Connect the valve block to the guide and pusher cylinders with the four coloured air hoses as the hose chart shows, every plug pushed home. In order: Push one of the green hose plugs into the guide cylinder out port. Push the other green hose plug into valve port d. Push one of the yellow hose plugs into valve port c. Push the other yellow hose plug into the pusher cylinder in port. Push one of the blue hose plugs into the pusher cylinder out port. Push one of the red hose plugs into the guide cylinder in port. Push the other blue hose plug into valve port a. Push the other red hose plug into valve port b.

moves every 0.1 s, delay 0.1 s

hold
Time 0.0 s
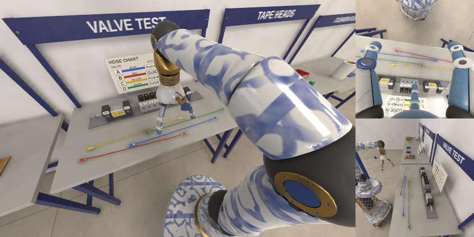C547 R496583334500600500400500500142t500418647i571541647m429541647e539531265 E499547

E501506
E502517
E502526
E502522
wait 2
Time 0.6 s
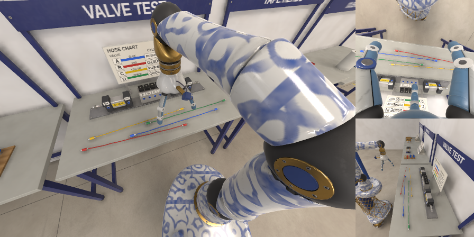C552 R497581336500600500400500501142t500418647i571541647m429541647e539530266 E500552

hold
hold
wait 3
B504502503
B510505509
B518508517
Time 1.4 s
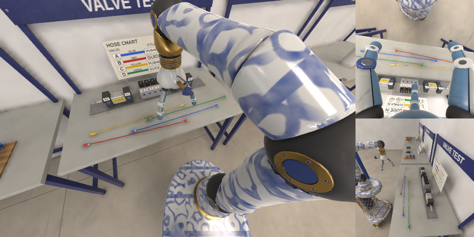C552 R497581336500600501400500501142t500418647i571541647m429541647e539530268 E500553

B525512524
B532515529
B537518534
B542520539
B545522541
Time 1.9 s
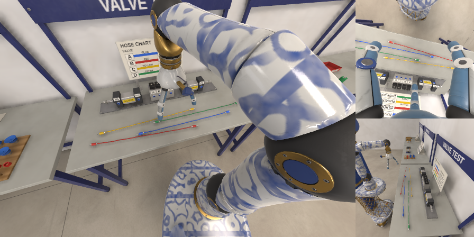C552 R497581336500600500400500501142t500418647i571541647m429541647e538530269 E500553

B546523542
B545523542
B544522541
B541520538
B537517534
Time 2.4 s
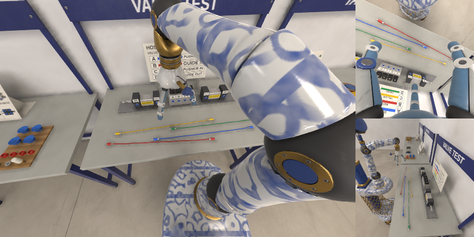C552 R497581336500600500400500501142t500418647i571541647m429541647e538530268 E500553

B531515529
B524512523
B517508515
B509504508
hold
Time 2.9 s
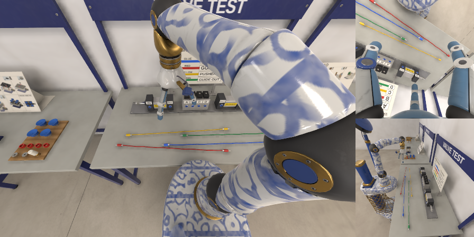C552 R497581336500600500400500501142t500418647i571541647m429541647e539530266 E500553

hold
hold
hold
hold
hold
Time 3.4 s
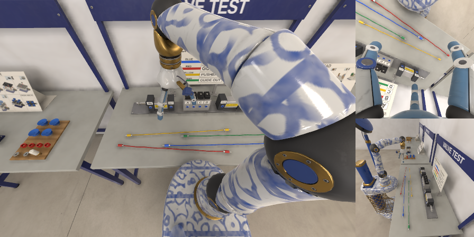C552 R497581336500600500400500501142t500418647i571541647m429541647e539530266 E500553

R500501500
R500505500e500506500
R500511500e500512500
R500516500e500518500
R500521500e500520500
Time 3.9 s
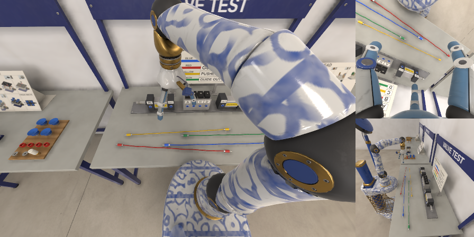C552 R497581336500600500400500501142t500418647i571541647m429541647e539531266 E500553

R500525500e500521499
R500526500e501521499
R501523500e501521500
R501521500e500521500
R500520500e500521500
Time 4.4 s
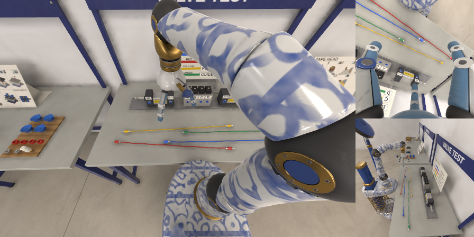C552 R497583336500600500400500501142t500418647i571541647m429541647e539531266 E500553

R500521500e500521500
R500520500e500521500
R500520500e500521500
R500521500e500521500
R500520500e500521500
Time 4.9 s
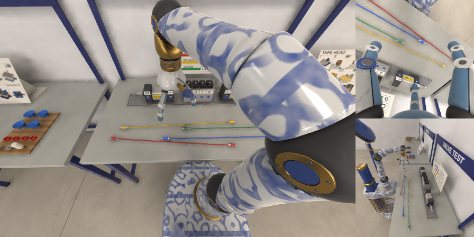C552 R497583336500600500400500501142t500418647i571541647m429541647e539531266 E500553

R500520500e500521500
R500520500e500521500
R500521500e500521500
R500521500e500521500
R500520500e500521500
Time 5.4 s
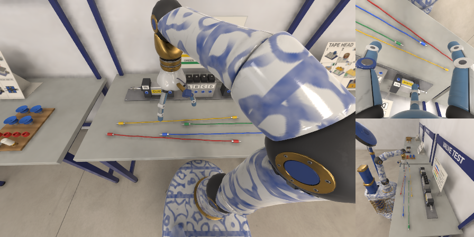C552 R497583336500600500400500501142t500418647i571541647m429541647e539531266 E500553

R500520500e500521500
R500520500e500521500
R500518500e500521500
R500512500e499519501
R500506500e499511501
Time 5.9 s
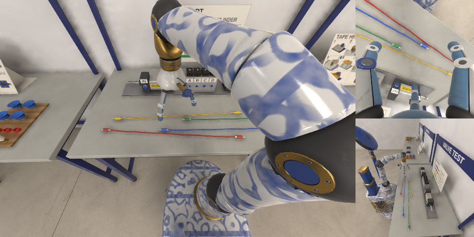C552 R497582336500600500400500501142t500418647i571541647m429541647e539531266 E500553

hold
hold
R502503501499503500500t500503500i498499500m502499500
R503504502498507500500t500508500i493496500m507496500
R504506503497512500500t500512500i490494500m510494500
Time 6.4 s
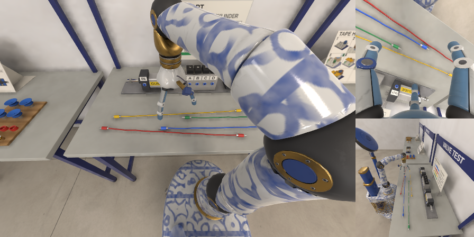C552 R497581336500600499400500504142t500420647i570540647m430540647e539530267 E500553

R506508504497516500500t500511500i491495500m509495500
R507509504497518501500t500508500i491495500m509495500
R507509504496519501500t500506500i491495500m509495500
R507509504496519501500t500505500i491495500m509495500
R507508504496518501500t500505500i491495500m509495500
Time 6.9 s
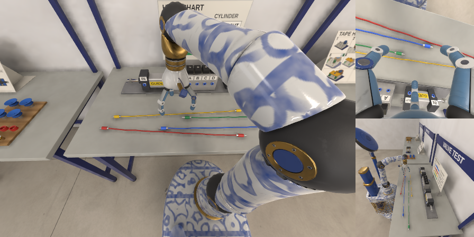C552 R500586338498600493406500534112t500435647i555532647m445532647e538530269 E500553

R507508504496518502500t500506500i491495500m509495500
R507508504496519502500t500507500i491494500m509495500
R507508504497519502500t500508500i490494500m510494500
R507508504497518503500t500508500i490494500m510494500
R508508505497518503500t500508500i490494500m510494500
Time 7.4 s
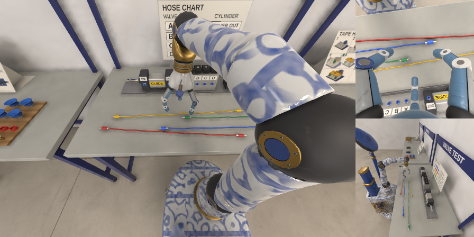C552 R504590340491599489424501564085t500445647i542524647m458524647e538530270 E500553

R507508504497518503500t500508500i489494500m510494500
R507508504497519503500t500509500i489494500m511494500
R507508504497519503500t500512500i495497500m505497500
R508509504497518502500t500512500i495497500m505497500
R507508503497518503500t500513500
